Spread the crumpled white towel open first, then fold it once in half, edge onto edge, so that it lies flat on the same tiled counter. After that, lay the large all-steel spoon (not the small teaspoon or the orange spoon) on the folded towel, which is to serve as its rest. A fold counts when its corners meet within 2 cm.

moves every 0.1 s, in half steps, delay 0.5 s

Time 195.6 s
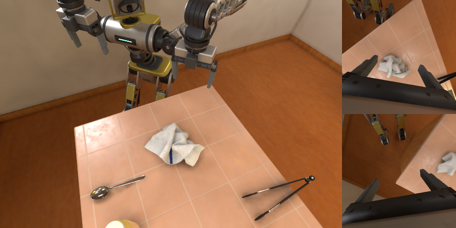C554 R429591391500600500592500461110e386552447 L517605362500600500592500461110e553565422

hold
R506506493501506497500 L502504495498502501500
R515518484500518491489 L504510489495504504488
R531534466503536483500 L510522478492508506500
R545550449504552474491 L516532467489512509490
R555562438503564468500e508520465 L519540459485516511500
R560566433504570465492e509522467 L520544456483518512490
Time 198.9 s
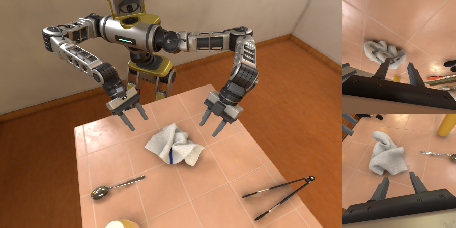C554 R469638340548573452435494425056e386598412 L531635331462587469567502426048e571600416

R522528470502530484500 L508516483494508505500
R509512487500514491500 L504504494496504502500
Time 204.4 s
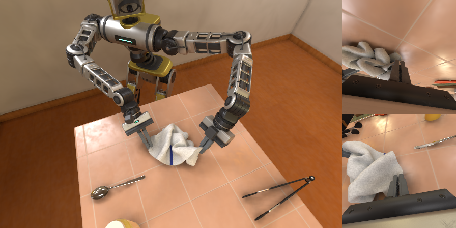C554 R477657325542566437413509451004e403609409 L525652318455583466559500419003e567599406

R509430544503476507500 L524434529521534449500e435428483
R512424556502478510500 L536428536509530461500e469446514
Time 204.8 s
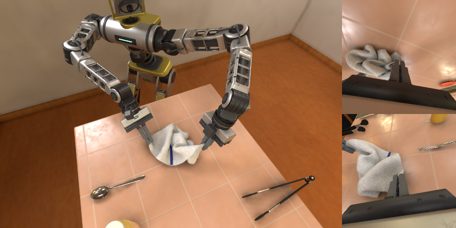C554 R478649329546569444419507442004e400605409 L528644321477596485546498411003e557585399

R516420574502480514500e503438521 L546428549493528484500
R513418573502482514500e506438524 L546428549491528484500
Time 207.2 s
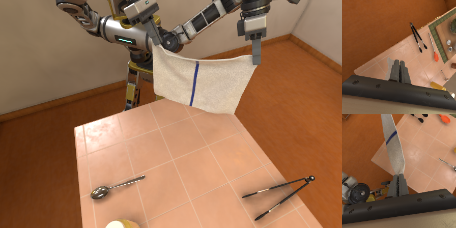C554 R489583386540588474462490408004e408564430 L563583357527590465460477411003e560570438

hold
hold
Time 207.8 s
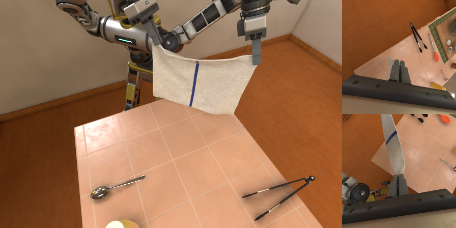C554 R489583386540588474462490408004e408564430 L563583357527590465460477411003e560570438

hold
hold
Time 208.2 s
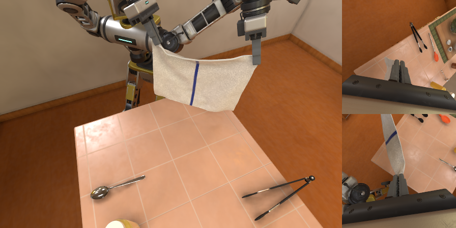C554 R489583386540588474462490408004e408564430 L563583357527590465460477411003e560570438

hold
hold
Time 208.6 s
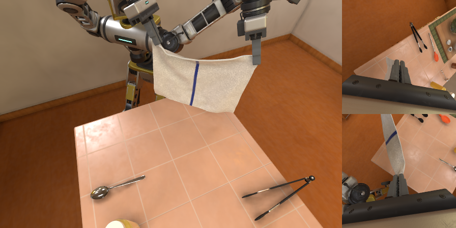C554 R489583386540588474462490408004e408564430 L563583357527590465460477411003e560570438

hold
hold
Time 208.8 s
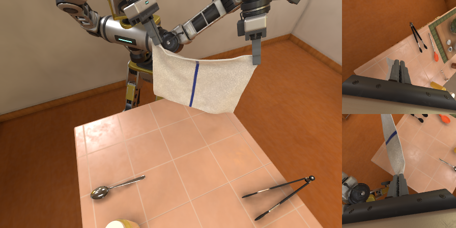C554 R489583386540588474462490408004e408564430 L563583357527590465460477411003e560570438

hold
hold
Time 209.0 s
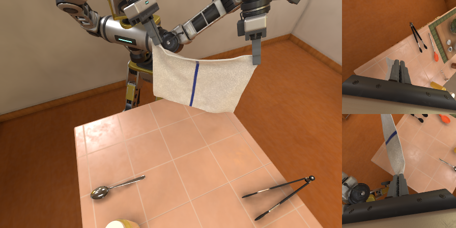C554 R489583386540588474462490408004e408564430 L563583357527590465460477411003e560570438

hold
hold
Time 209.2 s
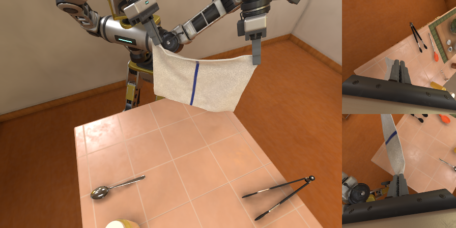C554 R489583386540588474462490408004e408564430 L563583357527590465460477411003e560570438

hold
hold
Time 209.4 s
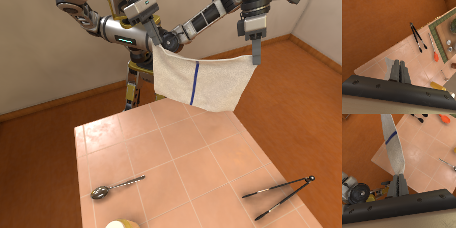C554 R489583386540588474462490408004e408564430 L563583357527590465460477411003e560570438

hold
hold
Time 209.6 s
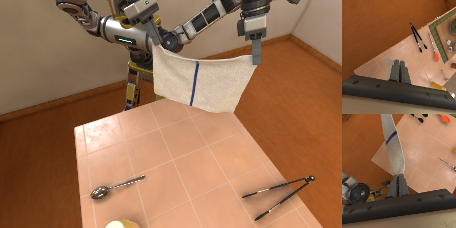C554 R489583386540588474462490408004e408564430 L563583357527590465460477411003e560570438

hold
hold
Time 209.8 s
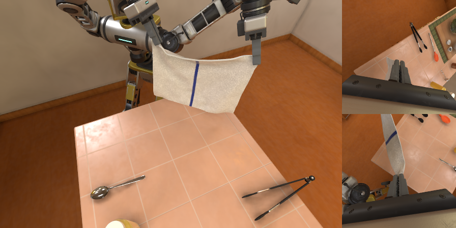C554 R489583386540588474462490408004e408564430 L563583357527590465460477411003e560570438

hold
hold
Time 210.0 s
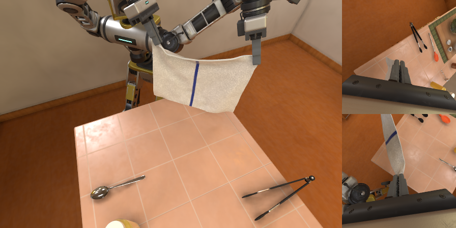C554 R489583386540588474462490408004e408564430 L563583357527590465460477411003e560570438

hold
hold
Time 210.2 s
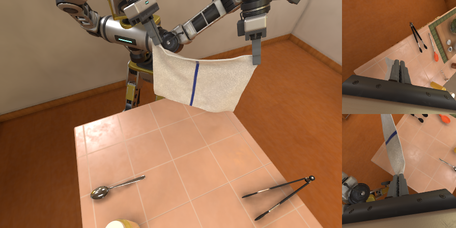C554 R489583386540588474462490408004e408564430 L563583357527590465460477411003e560570438

hold
hold
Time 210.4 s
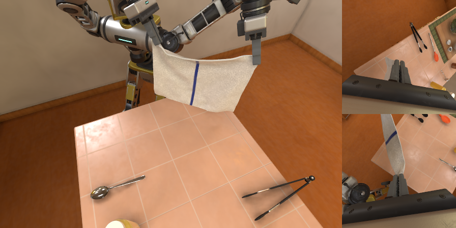C554 R489583386540588474462490408004e408564430 L563583357527590465460477411003e560570438

hold
R501512488501506497500 L502514490503500503500
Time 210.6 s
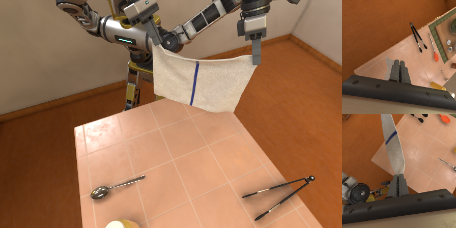C554 R489583386540588474462490408004e408564430 L563583357527590465460477411003e560570438

R501528478504516494500 L503530477508500507500
R499548459507522490500 L499548459511502510500
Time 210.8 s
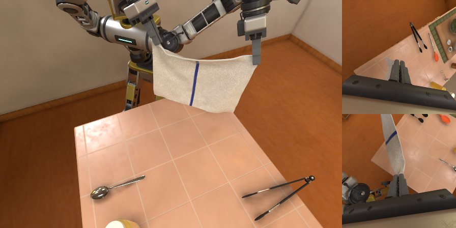C554 R489583386540588474462490408004e408564430 L563583357527590465460477411003e560570438

R494562443506522489500 L492562444514502511500
R484570435502516490500 L484570435517500512500
R477572429498510495500 L477572429517500514500
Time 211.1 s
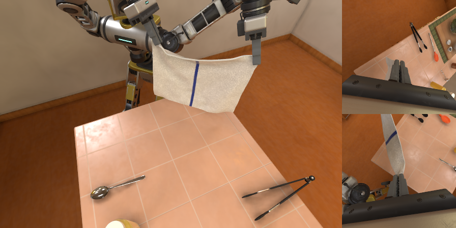C554 R489584386540588473461490408004e408565429 L563584357527590465461477411003e560570437

R474570428495504498500 L474570428517500512500e476504419
R472570429493502499500 L473570426517500512500e467504416
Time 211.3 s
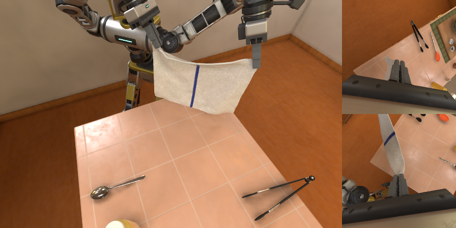C554 R490588382540587472454493411004e407567427 L563588354523592468461479410003e561571433

R470568428493502499500 L471570427517500512500e460510413
R471568425491502500500 L471570427515500513500e454518409
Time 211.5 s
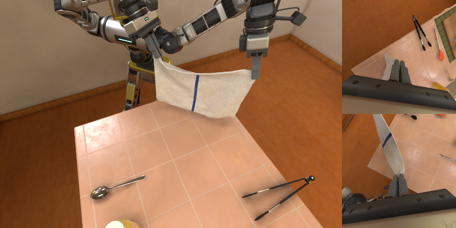C554 R489595375542586471447497415004e404570424 L562595347519595474462483409003e560572425

R473570426491502500500 L471568427511500510500e449524411
R471570427491502500500 L471566425508502507500e443532412
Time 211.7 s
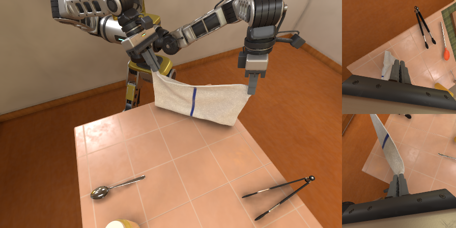C554 R486603367542585468445496417004e402575420 L559603339514597481463487408003e558573415

R471568425486504498500 L470568424500502504500
R471568425480504496500 L469568422491500500500
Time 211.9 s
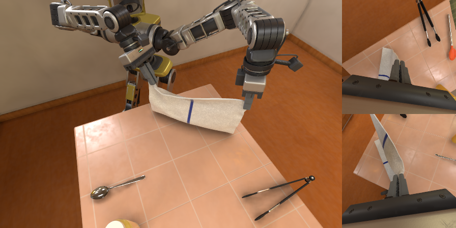C554 R483611360543584466444495417004e400580418 L556611331509599488464492407003e553574405

R471568425480504496500 L470566424486500498500
R470566424480504494500 L467566423480500496500
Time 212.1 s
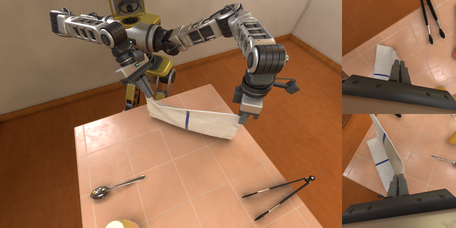C554 R480619351542583463444492418004e400585415 L553619323504600494464496407003e547577395

R473566426477504493500 L468566424478500495500
R473562431475504494500 L472560429478502495500
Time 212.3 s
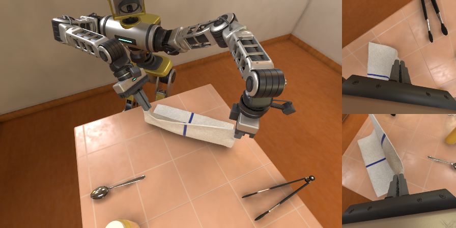C554 R476627343543581460443489418004e399590413 L550627315502600497464498407003e541581386

R478552442476504495500 L475550439479502496500
R483540453480506496514 L479538448481500497515
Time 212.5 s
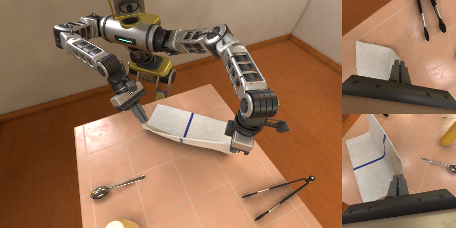C554 R473635335543577453442484420004e398596411 L547635306502600493464494407003e537586381

R488518468485504496500 L484516465486500498500
R491498480488502497509 L490496478488500499519
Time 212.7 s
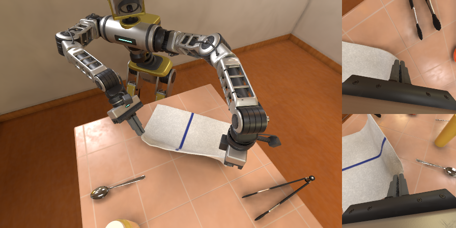C554 R470642326544572447440480422004e398603409 L543643298504599486464488407003e534590377

R494474487491502500500 L493472485488502499500
R498456496495498502503 L498456495492504497503
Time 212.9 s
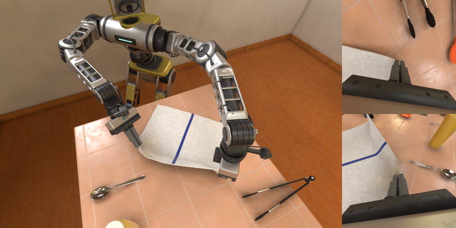C554 R467649319545566440439474425004e398609408 L541650291506597479463482409003e531594374

R505450522501488513500 L505452520502512499500
R511458552509476525500 L514458551513520501500e528462529
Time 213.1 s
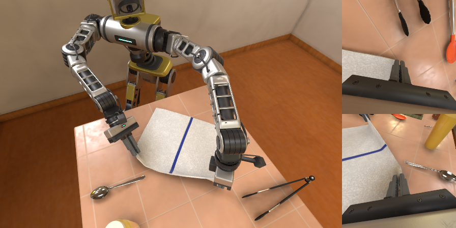C554 R465653314545561435437470428018e398612408 L539653286507596473463477410018e529596373

R521472585517464536500 L527472584527530501500
R526488611522454545500 L533488608538538501500
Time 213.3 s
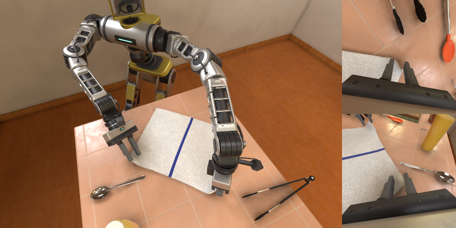C554 R464652312545558432436468430026e398611408 L538652284507595469463474411027e530594373

R531500622524450544500 L538500617536542501500
R531506622525450537508 L541506620529542502507
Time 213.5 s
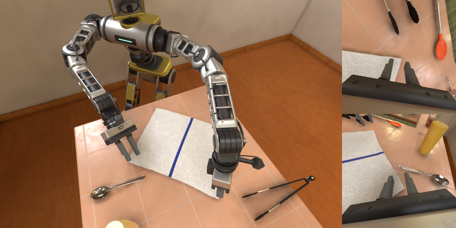C554 R464647313545558432438465429029e397607409 L538647284507594467461472412030e531591375

R536514618527452525500 L541514615520540504500e594526576
R539522610526456514509 L540524607509540505513e607576581
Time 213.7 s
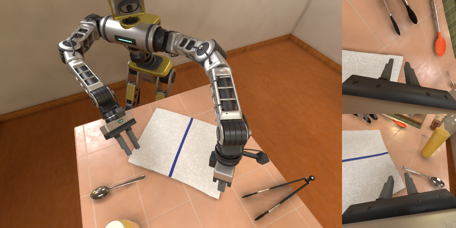C554 R466642320545566440451462422029e396602409 L540642291504596473453478415030e536587379

R536524594522462505500 L534526590502536504500e594616572
R530520576519468503500 L527522574500528504500e562644549
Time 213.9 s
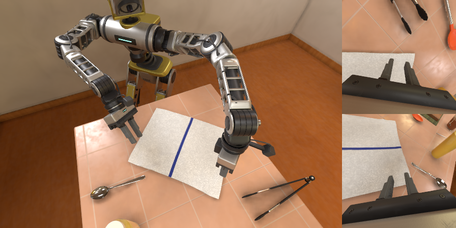C554 R469641333542578454473463411029e396598410 L544642304501599486440490421030e543585385

R525518565518472501500 L520520563500526504500
R524516557515478500500 L518520553499520503500e506630517
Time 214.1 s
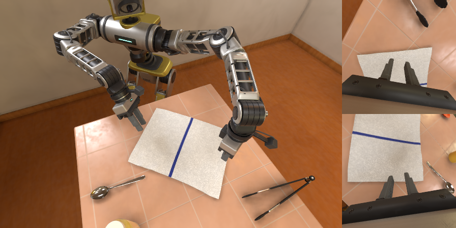C554 R473642346539587470494469405038e398597411 L548642317499600495428496431030e554588394

R517512543512484501500 L515514544499514503500e503570521
R509506525507490501500 L512508527500508500500e506520519
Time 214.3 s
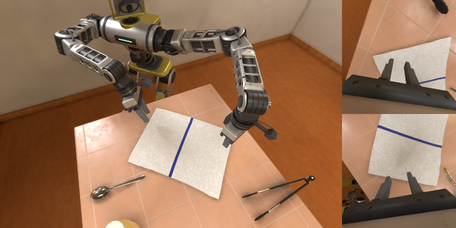C554 R477645357539591484511478403043e398598410 L553645328496600497419495442030e565600402

hold
R500500500
